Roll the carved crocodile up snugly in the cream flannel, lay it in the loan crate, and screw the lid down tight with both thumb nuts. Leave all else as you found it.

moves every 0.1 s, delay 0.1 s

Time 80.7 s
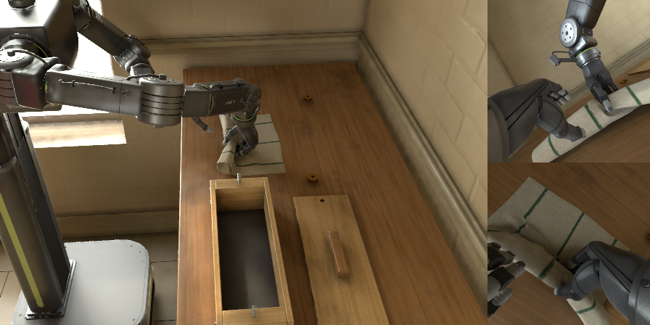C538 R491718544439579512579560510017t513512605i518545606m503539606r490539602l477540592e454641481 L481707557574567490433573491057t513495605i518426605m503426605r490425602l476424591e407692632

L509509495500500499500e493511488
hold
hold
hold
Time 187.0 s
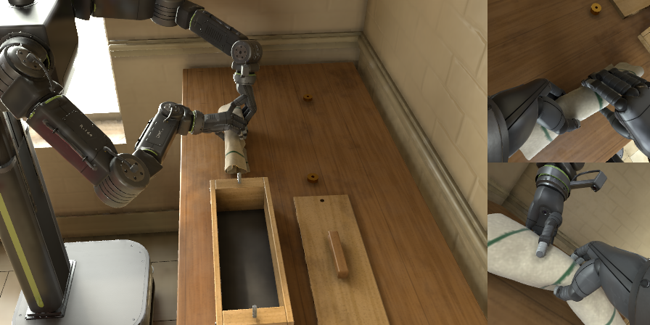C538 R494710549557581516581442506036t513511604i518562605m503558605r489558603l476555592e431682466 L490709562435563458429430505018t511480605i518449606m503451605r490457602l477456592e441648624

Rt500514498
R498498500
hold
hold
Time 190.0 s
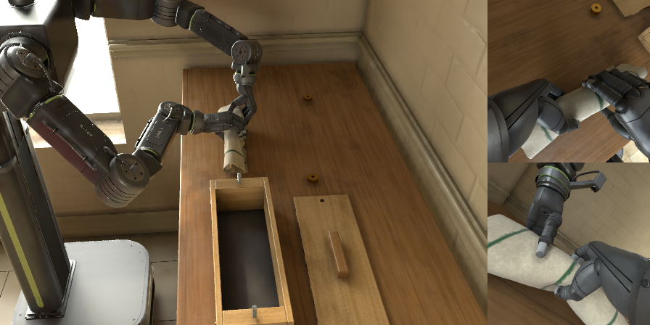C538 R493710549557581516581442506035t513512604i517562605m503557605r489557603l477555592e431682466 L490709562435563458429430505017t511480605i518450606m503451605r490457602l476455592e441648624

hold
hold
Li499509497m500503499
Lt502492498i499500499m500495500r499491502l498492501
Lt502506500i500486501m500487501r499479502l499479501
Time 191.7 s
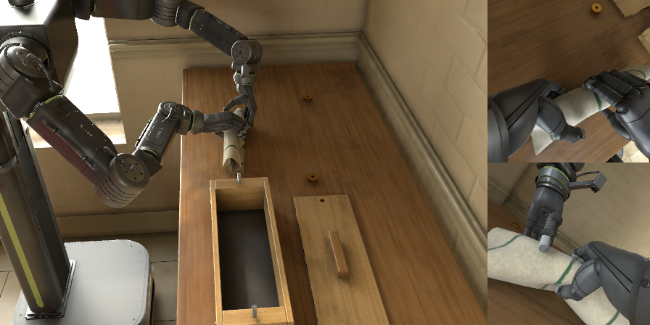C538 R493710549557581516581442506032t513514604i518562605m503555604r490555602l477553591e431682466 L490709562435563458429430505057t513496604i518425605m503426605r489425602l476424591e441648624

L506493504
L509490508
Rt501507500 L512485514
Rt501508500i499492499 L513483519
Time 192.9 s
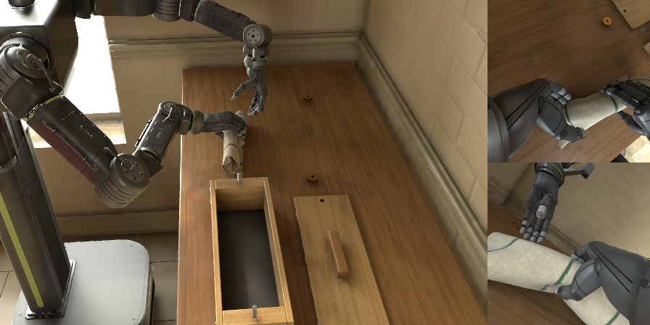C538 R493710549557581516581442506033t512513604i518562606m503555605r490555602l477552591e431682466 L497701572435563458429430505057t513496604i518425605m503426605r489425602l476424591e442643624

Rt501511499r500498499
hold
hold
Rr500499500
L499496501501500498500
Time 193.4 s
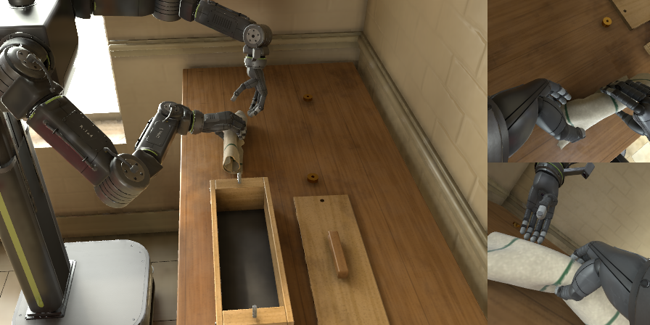C538 R493710549557581516581442506033t512513604i518562606m503554605r490554602l477552591e431682466 L497701572435563458429430505057t513496604i518425605m503426605r489425602l476424591e442643624

L499490502501500496500
L498483503502500494500
L498478504503500493500
R499497500 L498476506504500492500
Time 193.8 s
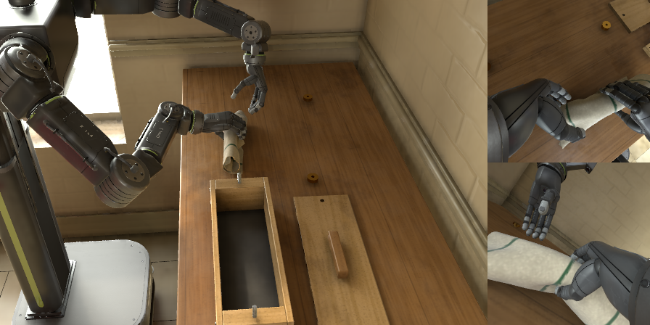C538 R493710549557581516581442506033t512513604i518562606m503554605r490554602l477552591e431682466 L498697573439568460425434504057t513496604i518425605m503426605r489425602l476424591e441641627

R499493500500499501500 L499475508504500491500
R499488500501499503500 L499474510504500491500
R500484499501498504500 L499472511505500490500
R500482499501498505500 L499472511505499490500
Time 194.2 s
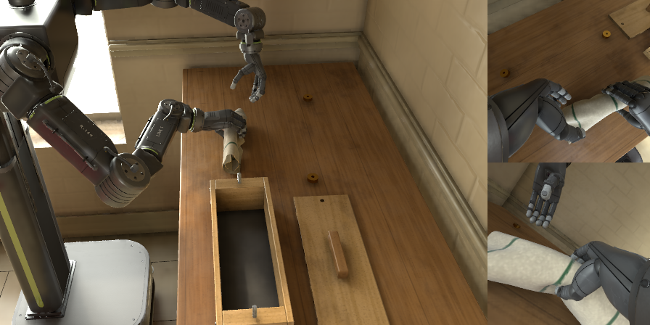C538 R493707549555582517582444506033t512513604i518562606m503554605r490554602l477552591e432681465 L498690576446575463419442501057t513496604i518425605m503426605r489425602l476424591e438635633

R500479498501498506500t501512498i500490498m500498499e508485494 L500473512506499489500
R499476497501497506500t501513498i500489498e509484493 L500476512506499489500
R499474496502497506500t501515498i499488498e509483492 L500480512507500489500
R499475496502497506500 L500484513507499489500
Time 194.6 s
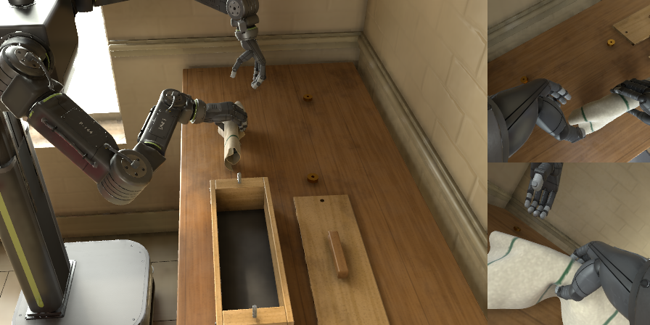C538 R493700548548585520586450508032t512514604i518562606m503554604r490555602l477552591e434676463 L499682580458585469411454496057t513496604i518426605m503426605r489425602l476424591e435629638

R499475496502497507500 L501488514508499488500
R500474496501498507500 L502492515508499488500
R500474496501497507500i500487497m500497499 L503496516508499489500e493489508
R500474495501498506500 L505498516508498489500e495492506
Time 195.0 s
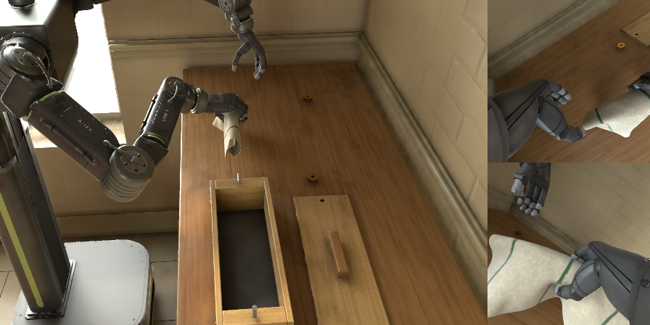C538 R493692547541588523589456510031t512514604i518562606m503554604r490555602l477552591e437672461 L500680586470592476406467491057t513496604i518426605m503426605r489425602l476424591e433626642

R500475493502498506500 L508499516508498489500
R500475491502498505500 L511499516509497489500
R501476489501497505500 L514500515509497490500
R501476487501497505500 L516501515509496490500
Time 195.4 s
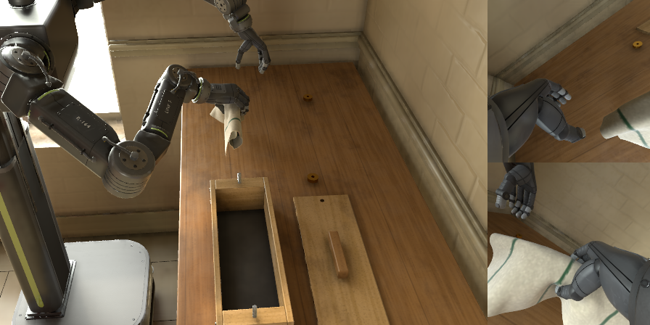C538 R494685545536590525591461511031t512514604i518562606m503554604r490555602l477552591e438667458 L504680590480596483404477486057t513496604i518426605m503426605r489425602l476424591e431624643

R501477486501498505500e502481487 L518501515508496491500
R501478485501498505500 L518501515508496491500
R501481484501499504500 L518501515508496491500
R500483485501499504500 L517502515507496492500
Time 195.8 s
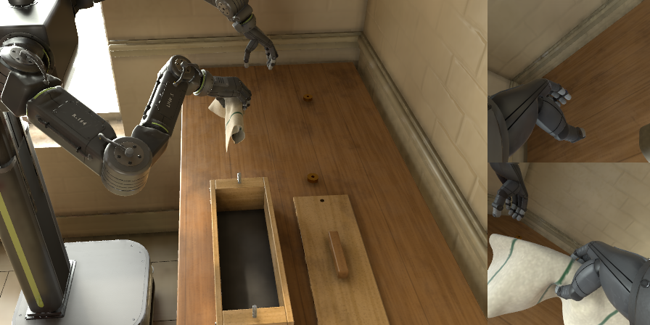C538 R494679540530592527593466513031t512514604i518562606m503554604r490555602l477552591e438661453 L510680596490599491403488480057t513496604i518426605m503426605r489425602l476424591e432624642

R500484485501499503500 L517503514507497492500
R500485486501499503500 L515503512506497493500
R500486488 L514503511506497494500
R500489491500499502500 L510502508505498495500
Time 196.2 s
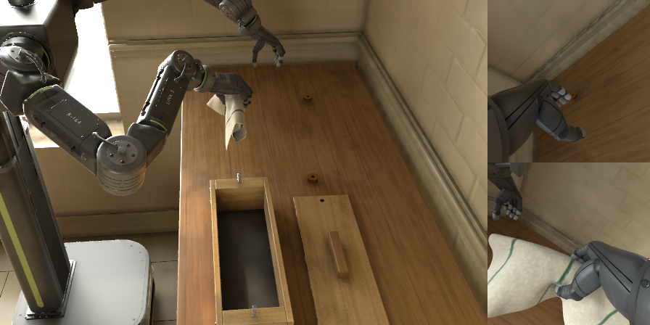C538 R494674536527592528594469514031t512514604i518562606m503554604r490555602l477552591e437658449 L516682600498600498403497476057t513496604i518426605m503426605r489425602l476424591e433625640

R499493494 L505501505503498497500
hold
hold
R499499500 L499499500
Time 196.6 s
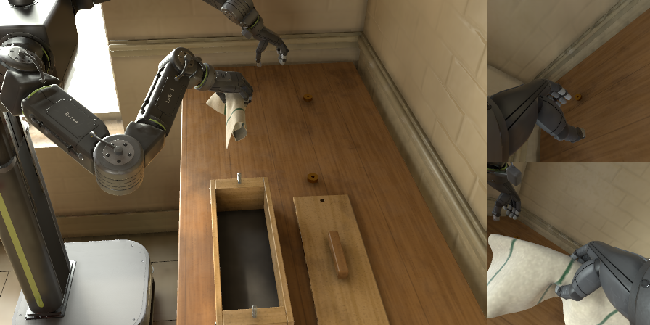C538 R494672534525593528594470514031t512514604i518562606m503554604r490555602l477552591e437657448 L518682601500600501403500475057t513496604i518426605m503426605r489425602l476424591e434625640

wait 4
R499500500
hold
hold
R499497493
R500496486501500499500
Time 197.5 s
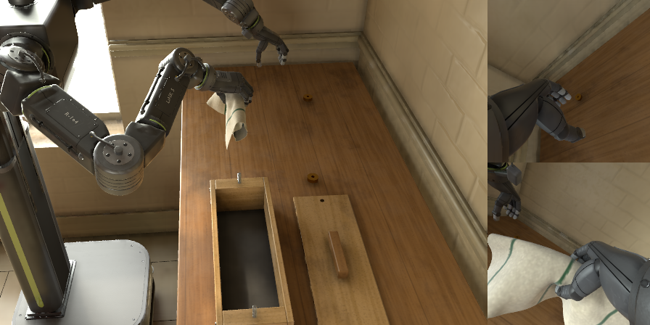C538 R494673534525593528594470514031t512514604i518561606m503554604r490555602l477552591e437657448 L518682601500600501403500475057t513496604i518426605m503426605r489425602l476424591e434625640

R500494479
R500494475502500499500
R500493472
R500492470501500499500
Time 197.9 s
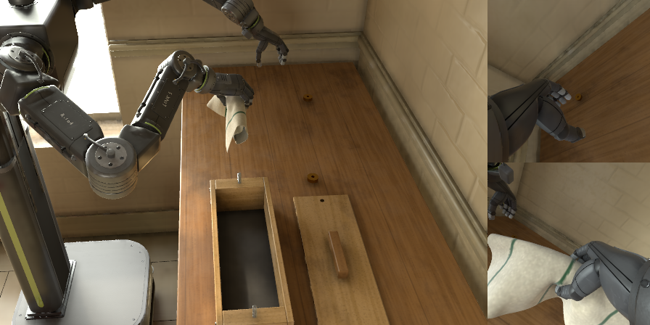C538 R495671527526592529594469514031t512514604i518561606m503554604r490555602l477552591e432655442 L518682601500600501403500475057t513496604i518426605m503426605r489425602l476424591e434625640

R501492469501500498500e481487476
R502492469
R502492467501500498500
R502494466501500499500
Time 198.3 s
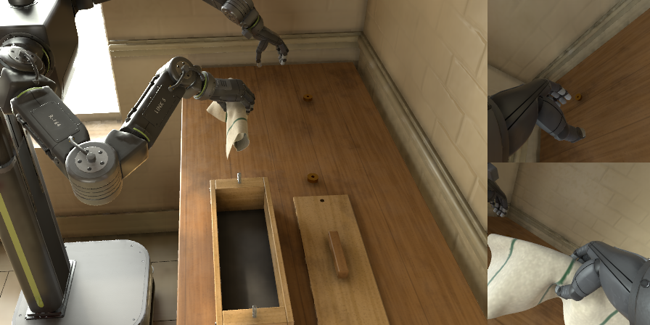C538 R496669517528591530593467514031t512514604i518561606m503554604r490555602l477552591e426651434 L518682601500600501403500475057t513496604i518426605m503426605r489425602l476424591e434625640

R502495464502500499500
R503496463502500499500
R502497461501500498500
R502498459501500498500t501514498
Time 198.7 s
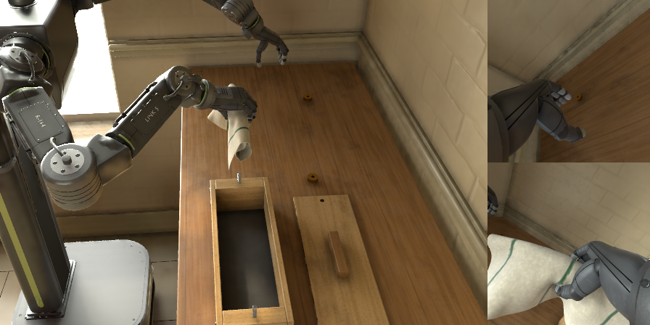C538 R497668506529590532593466513031t512514604i518561606m503554604r490555602l477552591e417647427 L518682601500600501403500475057t513496604i518426605m503426605r489425602l476424591e434625640

R503498458501500498500
R505498457
R506498456501500498500
R506499455501500498500
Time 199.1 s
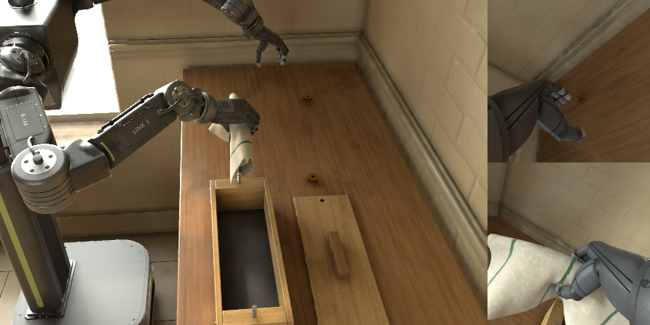C538 R498667493530589533592464513030t512514604i518561606m503554604r490555602l477552591e408643422 L518682601500600501403500475057t513496604i518426605m503426605r489425602l476424591e434625640

R505498454501500498500
R504498454501500498500
R504497454
R504498455501500498500
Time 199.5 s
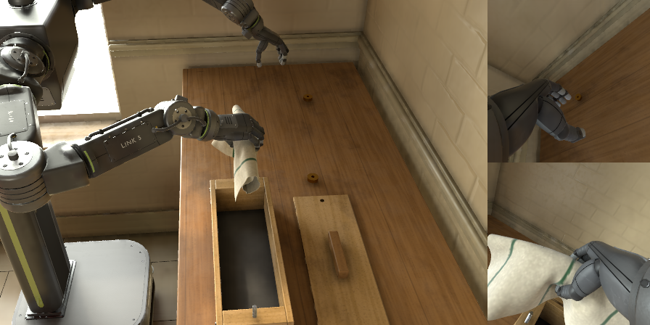C538 R500667478532588534592462513030t513514604i518561606m503554604r490555602l477552591e401638419 L518682601500600501403500475057t513496604i518426605m503426605r489425602l476424591e434625640

R505499457
R505501459
R506501460501501499500
R505501461501501498500
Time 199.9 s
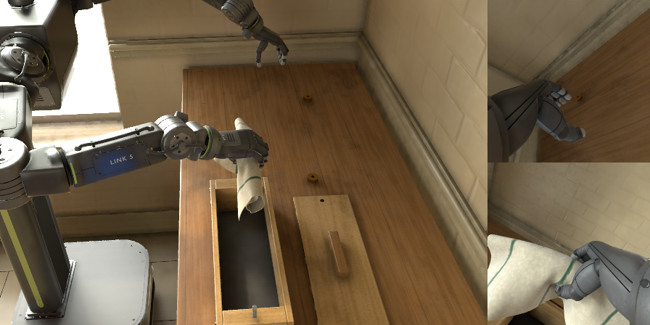C538 R502667464533588535591461513030t513514604i518561606m503554604r490555602l477552591e397636417 L518682601500600501403500475057t513496604i518426605m503426605r489425602l476424591e434625640

R505499462
R505499464500500498500
R505500466
R504501468500500499500
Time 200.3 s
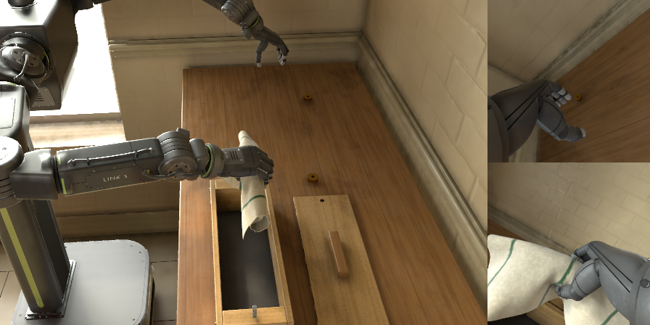C538 R505668452535587536590459512030t513514604i518561606m503554604r490555602l477552591e395635417 L518682601500600501403500475057t513496604i518426605m503426605r489425602l476424591e434625640

R504504471
R502509474500500498500
R501513477
R501515479
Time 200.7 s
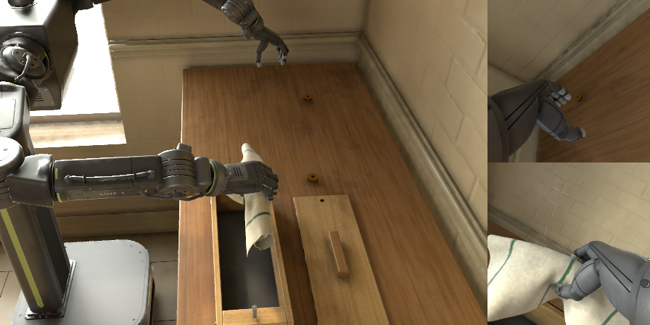C538 R506670442536586536590458512030t513514604i518561606m503554604r490555602l477552591e396636417 L518682601500600501403500475057t513496604i518426605m503426605r489425602l476424591e434625640

R502515481
R502513484
R501508489
hold
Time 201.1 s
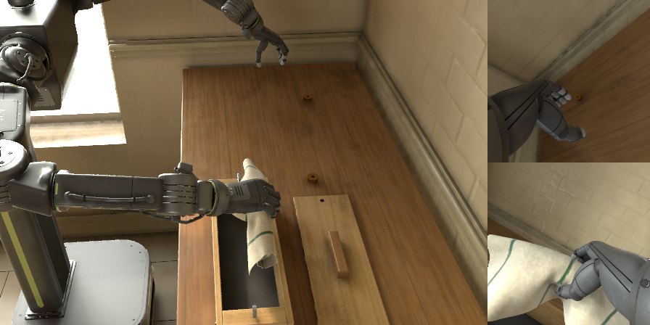C538 R507675436537586536589457512030t513514604i518561606m503554604r490555602l477552591e397638418 L518682601500600501403500475057t513496604i518426605m503426605r489425602l476424591e434625640

R499501498
hold
hold
hold
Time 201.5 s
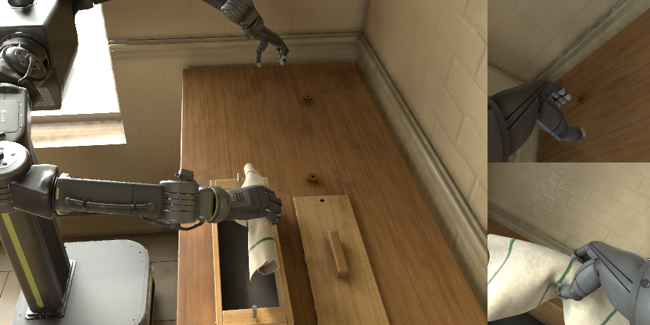C538 R507676435536586536589457512030t513515604i518561606m503554604r490555602l477552591e397638418 L518682601500600501403500475057t513496604i518426605m503426605r489425602l476424591e434625640

hold
hold
R498498502
hold
R498498502
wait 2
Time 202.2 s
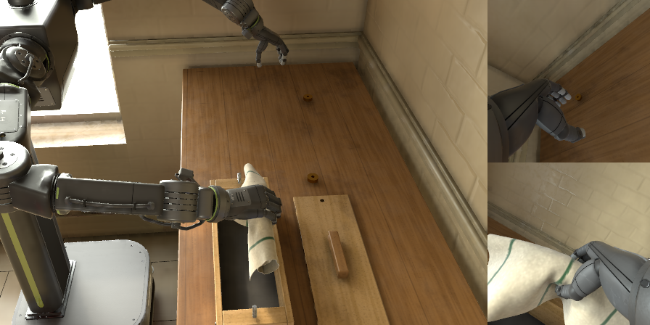C538 R507676435536586536589457512030t513515604i518561606m503554604r490555602l477552592e397638418 L518682601500600501403500475057t513496604i518426605m503426605r489425602l476424591e434625640

hold
R498502502500500499500
R497506503
R496510504
R496512504500500499500
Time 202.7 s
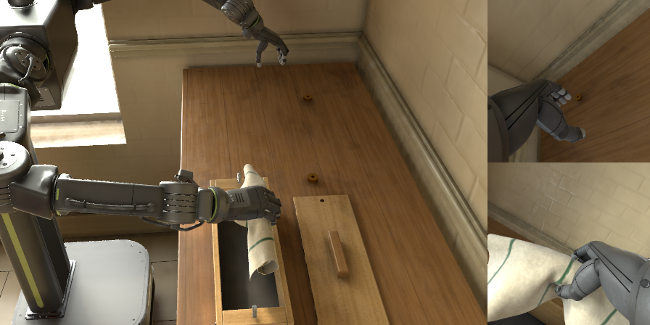C538 R507677436537586536589456512030t513515604i518561606m503554604r490555602l477553592e397639418 L518682601500600501403500475057t513496604i518426605m503426605r489425602l476424591e434625640

R496515504500500499500
R496516504
R496518504500500499500
R497520504
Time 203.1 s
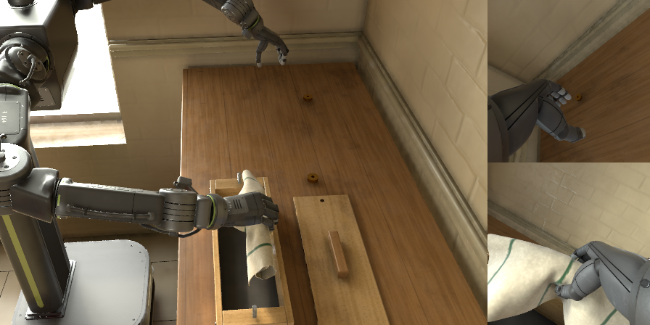C538 R506683437538585536589455512030t513515604i518561606m503554604r490555602l477553592e397640418 L518682601500600501403500475057t513496604i518426605m503426605r489425602l476424591e434625640

R497522503
R496523502499501500500
R496524501
R496524501498500501500
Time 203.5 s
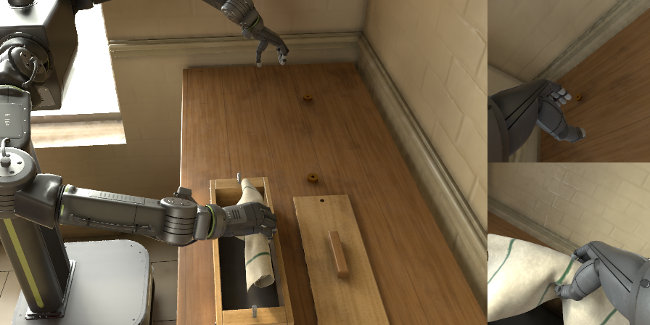C538 R506691437539585535589455512030t513515604i518561606m503554604r490555602l477553592e397643418 L518682601500600501403500475057t513496604i518426605m503426605r489425602l476424591e434625640

R495522500498500502500
R494519500497500504500
R490517500497500507500
R487515500497501509500
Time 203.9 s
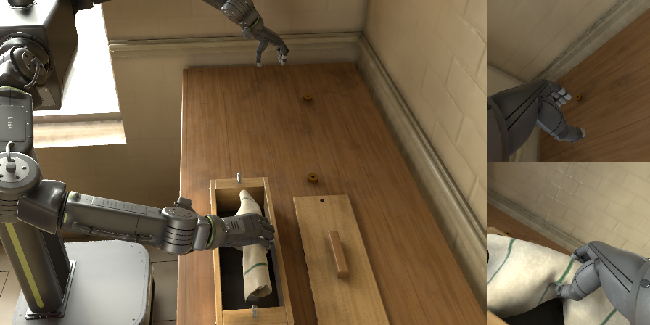C538 R504697437535587533590459513030t513515604i518561606m503554604r490555602l477553592e398645419 L518682601500600501403500475057t513496604i518426605m503426605r489425602l476424591e434625640

R485513500498501510500
R486511500498501509500
R488509500497500509500
R490508500497500508500
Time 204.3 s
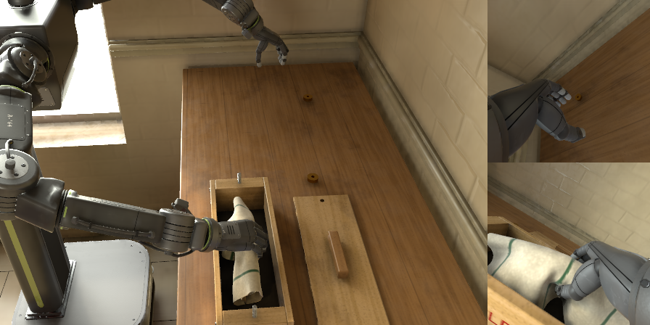C538 R500702437526591531594469513030t513515604i518561606m503554604r490555602l477553592e397643418 L518682601500600501403500475057t513496604i518426605m503426605r489425602l476424591e434625640

R492506500497500507500
R494504500498500507500
R495504501498500506500
R496503501498501505500
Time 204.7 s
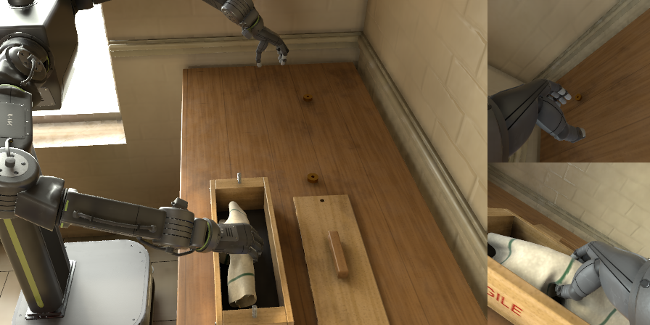C538 R498704436518594528596477514030t513515604i518561606m503554604r490555602l477553592e398642418 L518682601500600501403500475057t513496604i518426605m503426605r489425602l476424591e434625640

hold
hold
hold
R499499500
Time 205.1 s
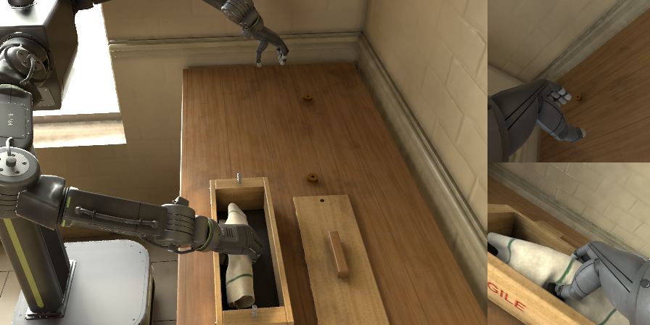C538 R497705436517595527597479513030t513515604i518561606m503554604r490555602l477553592e398642418 L518682601500600501403500475057t513496604i518426605m503426605r489425602l476424591e434625640

hold
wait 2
R499499501500500501500
R499500501499500502500
R499502501499500503500
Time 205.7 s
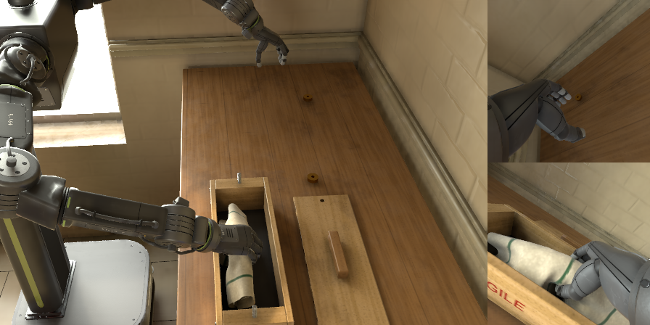C538 R497705436516595527597480513030t513515604i518561606m503554604r490555602l477553592e398642418 L518682601500600501403500475057t513496604i518426605m503426605r489425602l476424591e434625640

R499502501498500504500
R499503501498500504500
R500504501498500505500
R500505502498500505500
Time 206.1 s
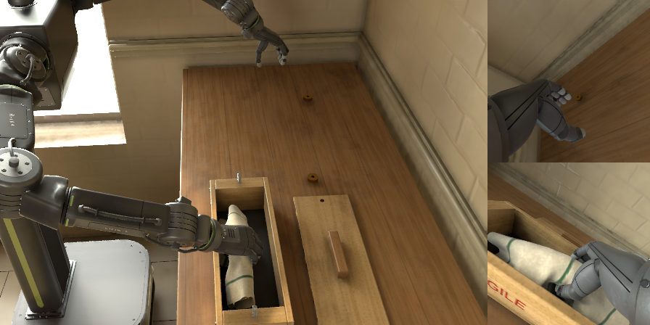C538 R497706436512596525598484513030t513515604i518561606m503554604r490555602l477553592e399643419 L518682601500600501403500475057t513496604i518426605m503426605r489425602l476424591e434625640

R501505502498500505500
R502505502497501505500
R501506501497501505500
R501506501497501505500
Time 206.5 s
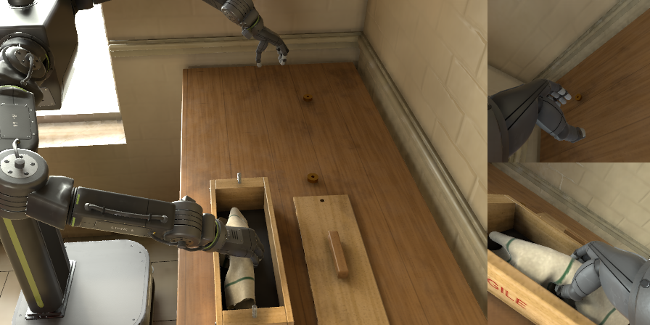C538 R498709436506597522599491513030t513515604i518561606m503554604r490555602l477553592e402644420 L518682601500600501403500475057t513496604i518426605m503426605r489425602l476424591e434625640

R501506501497500505500
R501506501497500505500
R501506501497500505500
R501506502497501504500
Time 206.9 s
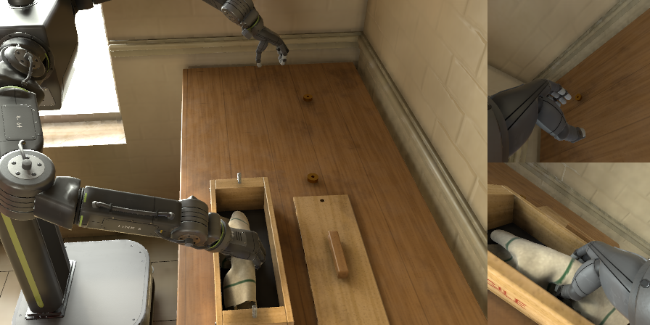C538 R498711436500598520599497513030t513515604i518561606m503554604r490555602l477553592e404646421 L518682601500600501403500475057t513496604i518426605m503426605r489425602l476424591e434625640

R501506502497501504500
R501506502497501504500
R501506502497501504500
R501506501497501504500
